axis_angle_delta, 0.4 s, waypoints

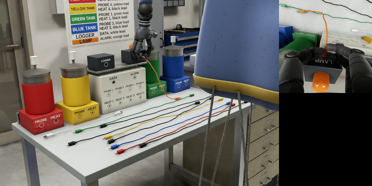R 833 -445 255, 13 -2 -99, 7 100 -1, 5, tips 0 -16 159, 15 10 161, -15 12 160. Base. Camera -270 896 575, 62 -73 -28, -77 -64 -3

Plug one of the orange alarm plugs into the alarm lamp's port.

position: 0.2 0.0 -0.1; gripper: 0.0; thumb: 0.0 0.9 -0.5; index: 0.0 -0.8 -0.5; middle: 0.0 -0.9 -0.4
base: 0.0 0.0 0.0
